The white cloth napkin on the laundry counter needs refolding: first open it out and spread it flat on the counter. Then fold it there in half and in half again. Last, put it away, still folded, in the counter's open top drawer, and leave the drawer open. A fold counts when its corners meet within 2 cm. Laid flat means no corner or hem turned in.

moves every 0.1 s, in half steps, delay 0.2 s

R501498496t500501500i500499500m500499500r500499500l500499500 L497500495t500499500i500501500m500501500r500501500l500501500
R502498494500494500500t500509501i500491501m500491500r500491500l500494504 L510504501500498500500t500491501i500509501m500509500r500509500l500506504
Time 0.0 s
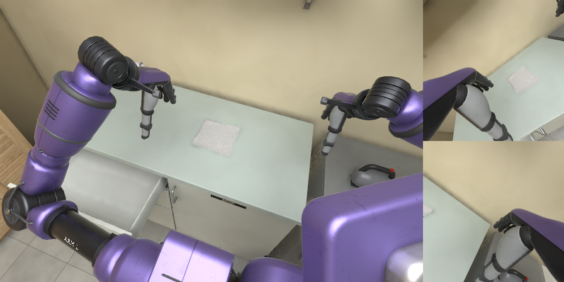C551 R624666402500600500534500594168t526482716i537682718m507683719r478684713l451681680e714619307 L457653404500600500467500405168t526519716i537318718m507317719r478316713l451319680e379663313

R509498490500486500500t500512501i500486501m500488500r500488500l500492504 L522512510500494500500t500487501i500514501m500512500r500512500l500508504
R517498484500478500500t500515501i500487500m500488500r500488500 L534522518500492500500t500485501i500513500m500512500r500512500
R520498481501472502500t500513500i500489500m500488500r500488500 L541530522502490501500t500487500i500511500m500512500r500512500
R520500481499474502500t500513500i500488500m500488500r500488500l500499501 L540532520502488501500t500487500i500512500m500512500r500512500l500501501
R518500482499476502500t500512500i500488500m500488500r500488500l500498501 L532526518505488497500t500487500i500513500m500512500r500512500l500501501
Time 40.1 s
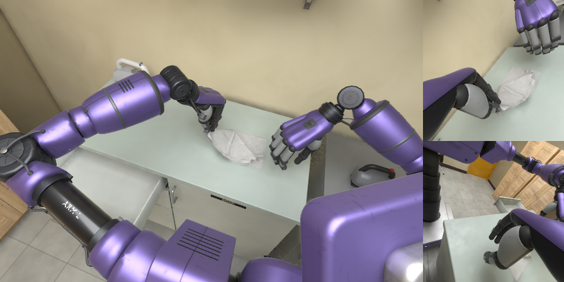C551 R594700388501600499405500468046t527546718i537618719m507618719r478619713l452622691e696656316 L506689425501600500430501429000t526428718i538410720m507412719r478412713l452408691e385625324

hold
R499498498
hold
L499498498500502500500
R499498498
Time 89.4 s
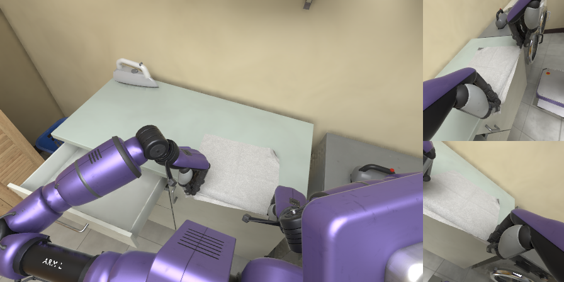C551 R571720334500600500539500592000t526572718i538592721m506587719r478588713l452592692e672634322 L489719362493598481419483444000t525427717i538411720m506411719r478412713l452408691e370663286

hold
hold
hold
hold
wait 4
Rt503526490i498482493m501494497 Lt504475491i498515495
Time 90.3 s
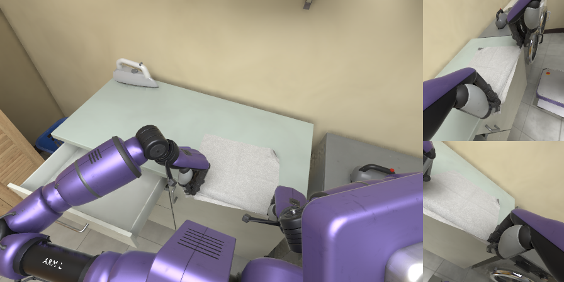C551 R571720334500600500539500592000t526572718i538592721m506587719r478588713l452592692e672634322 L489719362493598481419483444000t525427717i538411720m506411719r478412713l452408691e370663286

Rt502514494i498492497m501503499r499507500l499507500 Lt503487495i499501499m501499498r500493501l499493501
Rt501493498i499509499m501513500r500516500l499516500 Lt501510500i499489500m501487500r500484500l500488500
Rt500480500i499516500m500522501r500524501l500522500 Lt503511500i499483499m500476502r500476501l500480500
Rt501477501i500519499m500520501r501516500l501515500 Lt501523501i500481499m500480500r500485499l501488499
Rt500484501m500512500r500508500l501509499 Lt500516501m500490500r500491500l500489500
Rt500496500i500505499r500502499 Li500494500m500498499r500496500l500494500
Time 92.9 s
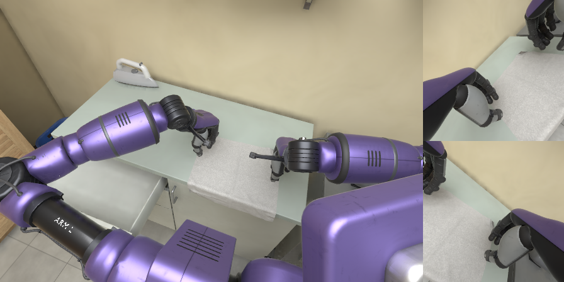C551 R577703379501600497533502594035t527552717i537613719m507612719r478613712l452617691e681617318 L502704409499600497446496416034t526449718i537388719m507388719r478387713l452383691e378636313

R501526569 L521522579509478498500e560448580
R501524561 L520522568509480498500e555446568
R500518550 L515514558511484499500e552458559
R501510527 L508506531e535474539
R500502508
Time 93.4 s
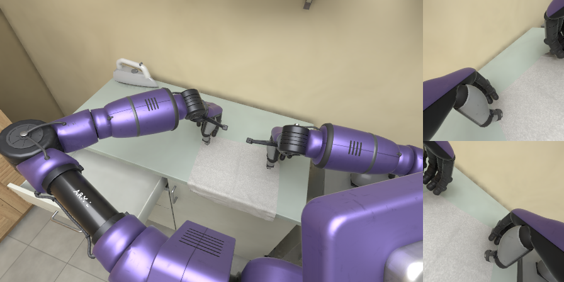C551 R577711399501600497533502594035t527552717i537613719m507612719r478613712l452617691e678627320 L508711431499600497464497407034t526449718i537388719m507388719r478387713l452383691e391621331

Ri500499500
hold
hold
hold
R499500498 L499498498
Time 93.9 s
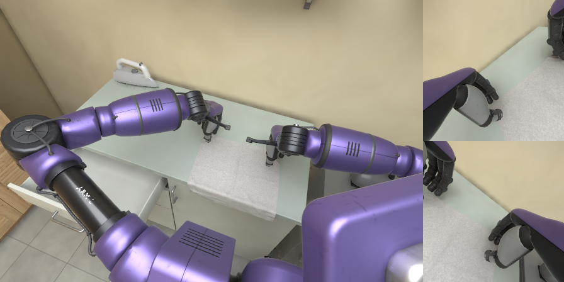C551 R578711402500600500534500594034t527552717i537612719m507612719r478613712l452617691e678628320 L509712434500600500466500406034t526449718i537388719m507388719r478387713l452383691e393619333

hold
R499500498
hold
hold
hold
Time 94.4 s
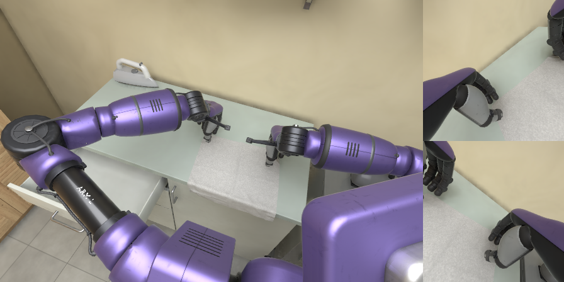C551 R577712402500600500534500594034t527552717i537612719m507612719r478613712l452617691e678629320 L509712434500600501466500406034t526449718i537388719m507388719r478387713l452383691e393619333

R495508496e497528503 L497512495
R492520498502500501500e496550505 L496526493
R494530500e496562505 L496536491502498499500
R501528504e499552504 L498530491
R514522510 L498522491e523482523
R527514516 L498514493e524472524
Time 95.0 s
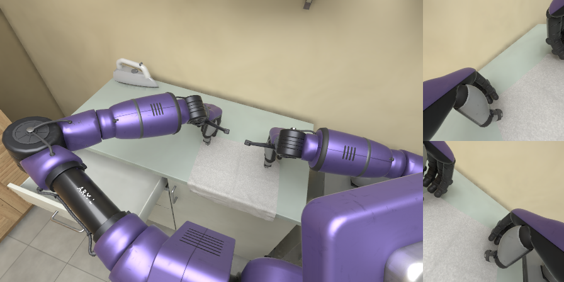C551 R576716402500600501534499594034t527552717i537612719m507612719r478613712l452617691e677635321 L508717433500600501466501406034t526449718i537388719m507388719r478387713l452383691e392621333

R535504523502500501500
R536502519 L499504498
R536498519
R536498519 L499504498500500500500
R534498518
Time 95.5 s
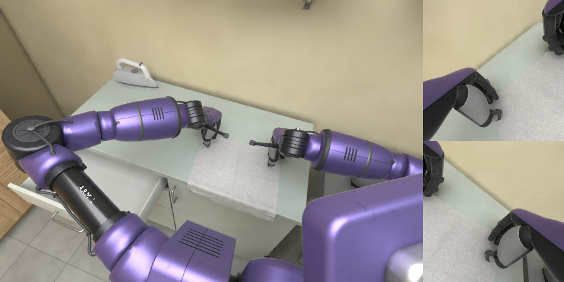C551 R583720407501600501533499594034t527552717i537612719m507612719r478613712l452617691e682638320 L509720433500600501466502406034t526448718i537388719m507388719r478387713l452383691e393619333

R533500516
R526502512 Lt501500500
R517504507
R507504504
R502502501
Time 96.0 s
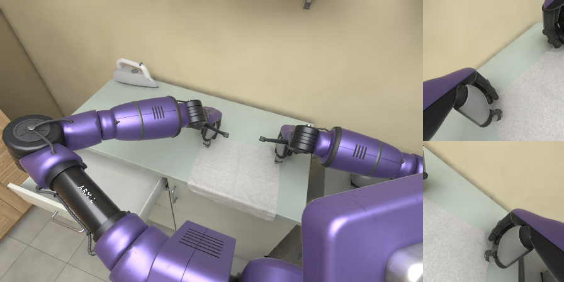C551 R593720412500600501533499594034t527552717i537612719m507612719r478613712l452617691e688639319 L509720433500600501466501406034t526448718i537388719m507388719r478387713l452383691e393619333

hold
hold
R504502509 L503502511t501500501
R509502521e486506504 L507502527
R512502531t499501500 L512504539
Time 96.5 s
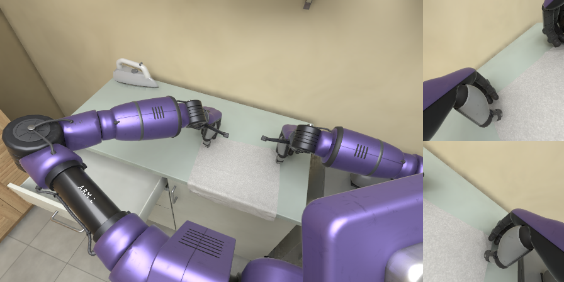C551 R594720412500600501534499594035t527551717i537612719m507612719r478613712l452617691e689640319 L509720433500600501466501406034t526449717i537388719m507388719r478387713l452383691e393619333

R513502535 L513504543
R513502535t499502501 L512504545t501497499
R513502535i500501500 L514504546
R513502535 L514504546t500497499
R515504535 L515502544e553484546
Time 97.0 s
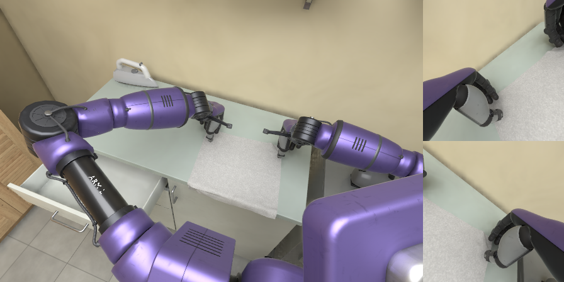C551 R597720421500600500533500594035t526551718i537611719m507612719r478613712l452617691e687639319 L512720444500600499466499406035t527449718i537388719m507388719r478387713l452383691e401613341

R515504535t500502499 L515502544i500498501e560474546
R513504535 L512502545e558476544
R513502535t500502499 L512502547
R513502535e480512505 L512502545t499500500
R513502535e477512506 L514502546i500497500
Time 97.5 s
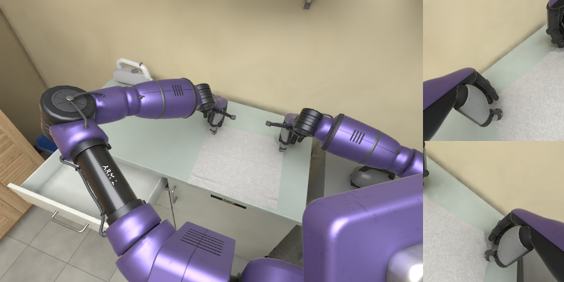C551 R601720431500600499533501594034t526552718i537611719m507612719r478613712l452617691e685640320 L517720456500600499466500406032t527447718i537390719m507388719r478387713l452383691e411607348

R513502535e480516503 L515502544i500496500
R511502528t500499500 L512502537t500501500
R510502524 L510502532i500497501
R503502511 L506502516
R501502502
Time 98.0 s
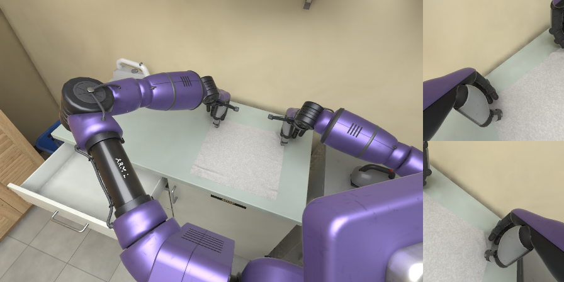C551 R605720441500600500533500594034t526552718i537611719m507612719r478613712l452617691e682640320 L521720468500600499466499406035t526449718i537387719m507388719r478387713l452383691e421605355

Rt500501500 Li500498501
hold
Lt500499500
Li499500500
R499490498 L499490498
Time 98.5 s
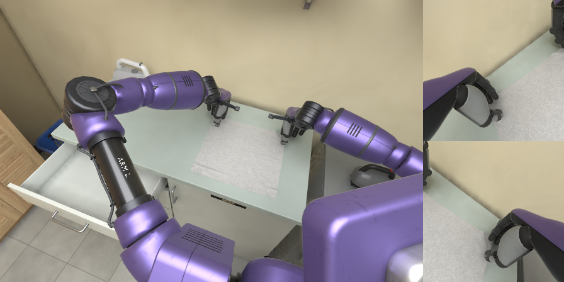C551 R605720442500600501534499594034t526551718i537612719m507612719r478613712l452617691e681640320 L521720469500600501466501406035t526449718i537386720m507388719r478387713l452383691e422605356

R497468495 L499468498i500501500
R492452485 L496452486
R485448466e496482499 L491448466
R476466445e500488500 L484466448
R466486430t500499500e504502499 L476488431
R461502418e502510501 L472502417
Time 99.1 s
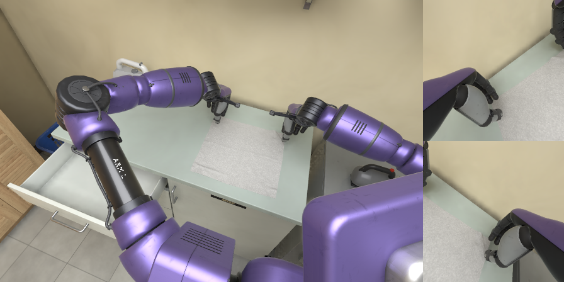C551 R604712439500600502534498594034t526552718i537612719m507612719r478613712l452617691e683636320 L521712467501600502466502406034t526448718i537387720m507388719r478387713l452383691e418602352

R460502414e495508503 L471504413
R462496416e493506502 L472500415493502502500
R464498421492500500500e489506503 L474502422
R470502431 L476506431
R471502440 L478506440
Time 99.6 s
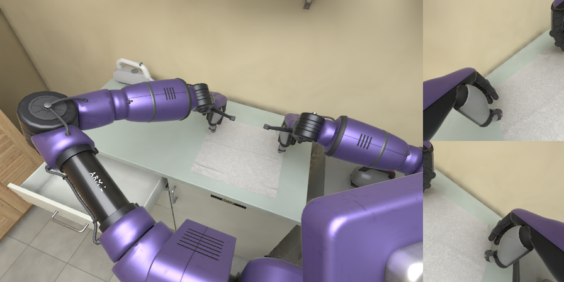C551 R594710419500600505534495594035t526551718i537612719m507612719r478613712l452617691e688634319 L514710447502600505467505406034t526448718i537387720m507388719r478387713l452383691e402607340

R480500455 L484502454e507500506
Le519492520
L498502493
hold
R499500498
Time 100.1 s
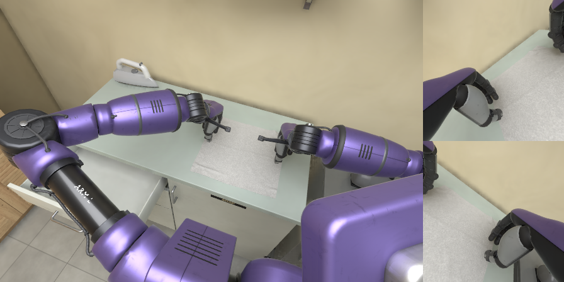C551 R588710405500600503534497594035t526551718i537612719m507612719r478613712l452617691e687634319 L510710433501600504466504406034t526448718i537388720m507388719r478387713l452383691e394613332

hold
hold
R497498495 L497496497
R498496493 L497496495
hold
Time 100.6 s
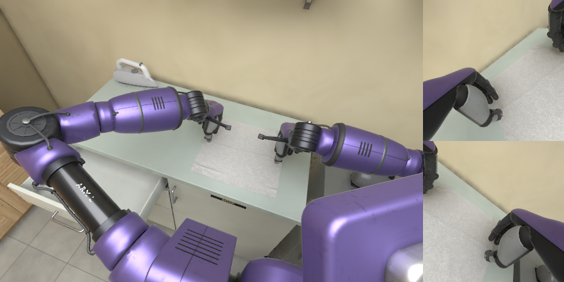C551 R588711406500600501534499594035t526551718i537612719m507612719r478613712l452617691e687634319 L510711433500600501466501406034t526448718i537388720m507388719r478387713l452383691e395612333

hold
hold
R499502502t500499500i500501500m500501500r500501500l500501500 Lt500501500
R499506516t500491500i500510500m500510500r500510500l500509500 L499498498t500510500i500491499m500491500r500491500l500491500
R502512536t500489500i500511500m500511500r500511500l500511500 L500498500t500512500i500489499m500489500r500489500l500489500
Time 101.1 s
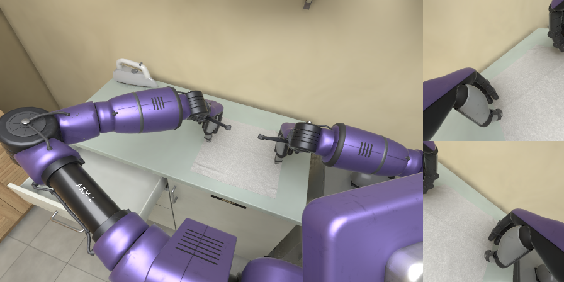C551 R588710405500600501534499594035t526551718i537612719m507612719r478613712l452617691e687634319 L510710433500600501466501406034t526448718i537388720m507388719r478387713l452383691e394612332

R504518553e477518506 L499500502498500499500i500491500
R505522562500500500500 L499500502
R507520564 L500498500
R509520563
R515520563
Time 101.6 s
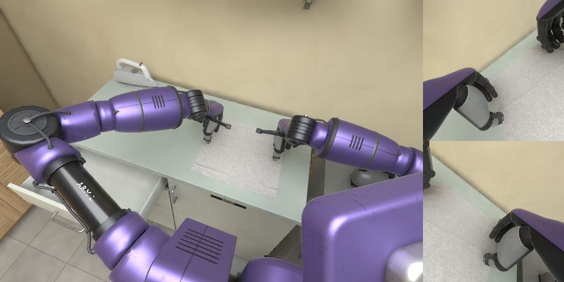C551 R589715416501600498534501594056t526541718i537623719m507623719r478624713l452628691e682635320 L510711434501600500466500406056t526459718i537377720m507377719r478376713l452373691e395611333

R520518562e482526503
R524510563e480520503
R525500565e476520504 L499498498
R522492560e474518503
R520484547
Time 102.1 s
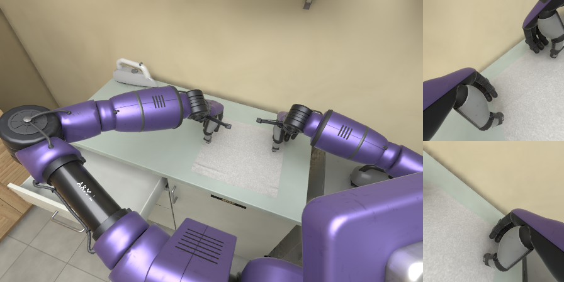C551 R593720434501600497533503594056t526540718i537622719m507623719r478624713l452628691e674639322 L510711434501600500466500406057t526460718i537377720m507377719r478376713l452373691e395611333

R508470515
R496464478
R488470447
R488486434e526498497
R485494429
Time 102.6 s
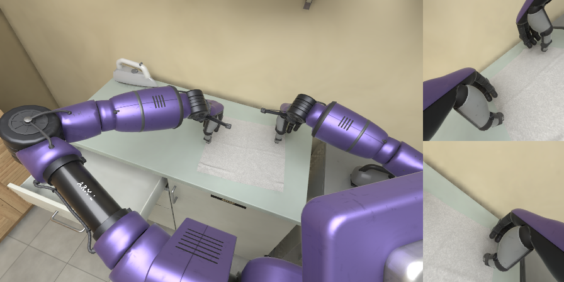C551 R596715442500600499534501594057t526540718i537623719m507623719r478624713l452628691e673638322 L510711434501600500466500406057t526460718i537377720m507377719r478376713l452373691e395611333

R485494429
R484492427
R484494427e502504501
R483494429e500498500
R484492433
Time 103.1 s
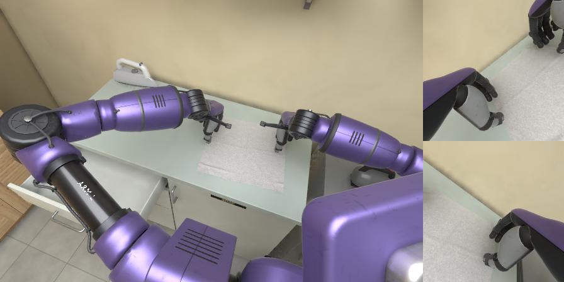C551 R592712424500600504534496594057t526540718i537623719m507623719r478624713l452628691e684635320 L510711434500600500466500406057t526460718i537377720m507377719r478376713l452373691e395611333

R486492440 L499498498
R489496451
R492498471
R497498489
hold
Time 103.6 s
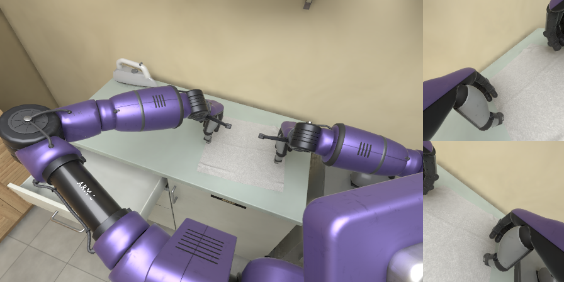C551 R588711408500600503534497594057t526540718i537623719m507623719r478624713l452628691e687634319 L510711434500600500466500406057t526460718i537377720m507377719r478376713l452373691e395610333

hold
hold
hold
hold
R501498498 L498498499
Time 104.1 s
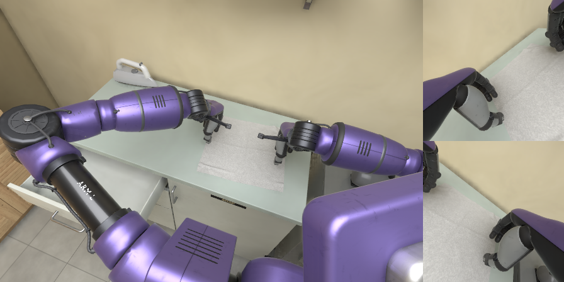C551 R588711406500600500534500594057t526540718i537623719m507623719r478624713l452628691e686634319 L510711434500600500466500406057t526460718i537377720m507377719r478376713l452373691e395611333

hold
hold
hold
R505506512500496500500 L505508497500494500500
R514516525500490500500 L509516498500490500500
R521524535500488500500e515524498 L512524501499490502500
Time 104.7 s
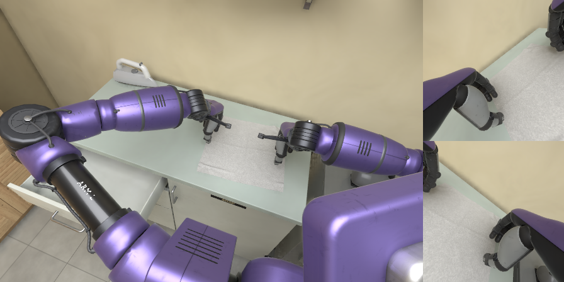C551 R588711406500600500534500594057t526540718i537623719m507623719r478624713l452628691e686634319 L510711434500600500466500406057t526460718i537377720m507377719r478376713l452373691e395610333

R521524535499490502500e518524497 L512524501499490502500
R515522527501492502500 L509522498500490500500
R510522517504494501500 L507520498
R505522505 L503520497502498501500
R500518500 L499518498
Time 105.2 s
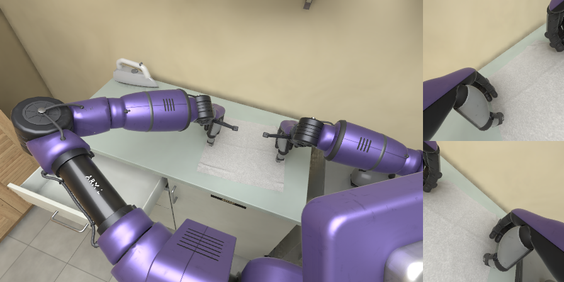C551 R593717415501600498525502597057t526540718i537623719m507623719r478624713l452628691e689637319 L513717435500600499476499403057t526460718i537377720m507377719r478376713l452373691e401608339

R501510498 L499510498
L497504495
hold
hold
Rt500506500i500496500m500496500r500495500l500495500 Lt500495500i500505500m500505500r500505500l500505500
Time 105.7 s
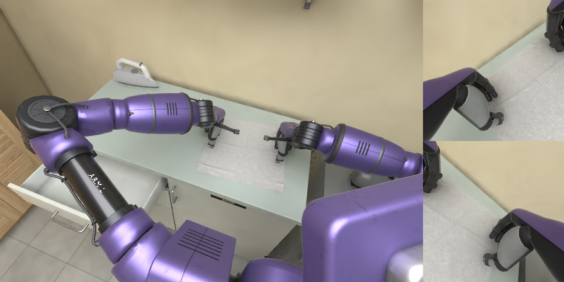C551 R593720416500600500524500597057t526540718i537623719m507623719r478624713l452628691e690639318 L514720435500600500477500403056t526460717i536377719m507377719r478376713l452373691e402609340

hold
Ri500496500m500496500l500495500 Lt500495500i500506500m500505500r500505500l500505500
R501504498t500506500i500496500m500496500r500496500l500495500 Lt500495500i500506500m500505500r500505500l500505500
Ri500496500m500496500r500496500l500495500 Li500506500m500505500r500505500l500505500
Rt500506500i500495500m500496500r500496500l500495500 Lt500495500i500506500m500505500r500505500l500505500
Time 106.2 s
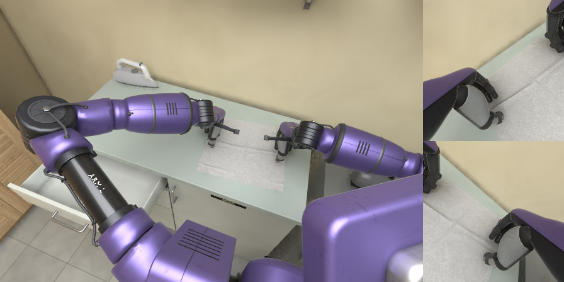C551 R593720416500600500524500597050t526544718i537619719m507619719r478620712l452623691e690639318 L514720435500600500477500403048t526456718i536382720m507382719r478381713l452377691e402609340

Rt500506499i500496500m500496500r500496500l500494500 L497504497500500500500t500495500i500506500m500505500r500505500l500505500
Rt500507499i500495500m500496500r500496500l500494500 Lt500495500i500506500m500505500r500505500l500505500
Ri500495500m500496500r500496500l500494500 Lt500495500i500506500m500505500r500505500l500505500
Rt500504500i500495500m500496500r500496500l500494500 Lt500494500i500506500m500505500r500505500l500505500
Rt500504500i500495500m500496500r500496500l500494500 Lt500493500i500506500m500505500r500505500l500505500
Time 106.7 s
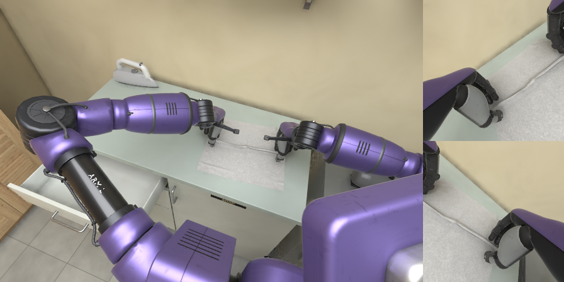C551 R593720416500600500524500597037t526550718i537612719m507613719r478613712l452614691e690639318 L514720435500600500476500403035t526451718i536391720m507390719r478389713l452386691e402609340

Ri500495500m500496500r500496500l500494500 Lt500493500i500506500m500505500r500505500l500505500
Rt500505500i500495500m500496500r500496500l500494500 Lt500492499i500506499m500505500r500505500l500505500
Rt500505500i500495500m500496500r500496500l500494500 Lt500492499i500506499m500505500r500505500l500505500
Rt500506500i500495500m500496500r500496500l500494500 Lt500492499i500506500m500505500r500505500l500505500
Rt500506500i500495500m500496500r500496500l500494500 Lm500505500r500505500l500505500
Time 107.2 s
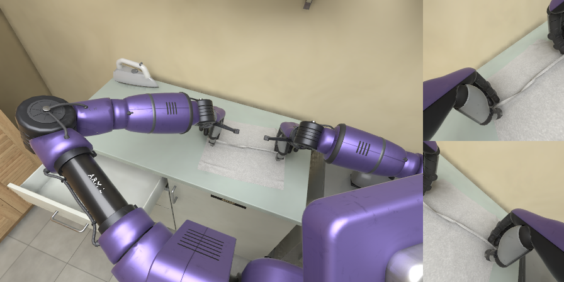C551 R593720416500600500524500597025t526554718i537604719m507606719r478607713l451604691e690639318 L514720435500600499476499403019t526444718i536400720m507398719r478397713l452394691e402609340

Rt500507500i500495500m500496500r500496500l501494500 Lt500494500i500505500m500505500r500505500l500505500
Rt500507499i500494500m500496500r500496500l501494500 Lt500495500i500506500m500505500r500505500l500505500
Rt500508499i500494500m500495500r500496500 Lt500494500i500506500m500505500r500505500l500506500
Rt500507499i500494499m500495500r500495500 Lt500493500m500505500r500505500l500506500
Ri500494500m500495500r500495500 Lt500493499m500505500r500505500
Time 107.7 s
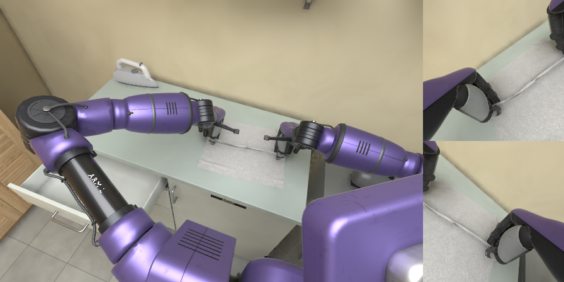C551 R593720416500600500524500597011t526561718i537596720m507600719r478600713l452594691e690639318 L514720435500600500476500403003t526437718i536409720m507406719r478405713l452402691e402609340

Rt500505500i500495500m500495500r500495500 Lt500491499
Rt500505500m500495500r500495500 Lt500490499
Rt500506500m500495500r500495500 Lt501491497i500505498m500502499
Rt500507499m500496500r500496500 Lt502481494i499510496m500504498
Rt500508499m500497500 Lt503472490i499516494m501506497
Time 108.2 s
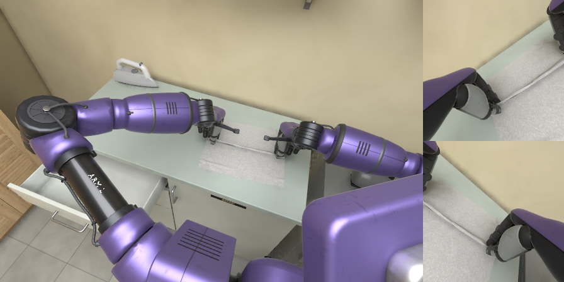C551 R593720416500600500524500597000t526567718i537590720m507592719r478592713l452592691e690639318 L514720435500600499476500403000t526433720i537410721m507412719r478412713l452408691e402609340

Rt501505499i500496499m499500500 Lt503469489i498517494m501506497
Rt502514496i499491497m500498499
Rt503523492i498486495m500495497
Rt503530489i498483494m501493497 L496506499
hold
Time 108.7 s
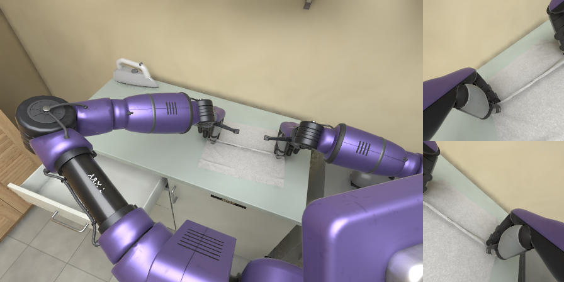C551 R593720416500600500524500597000t526569719i537590721m507588719r478588713l452592691e690639318 L514720435500600500476500403000t526431719i537410721m507414719r478412713l452408691e402609340

hold
hold
hold
hold
hold
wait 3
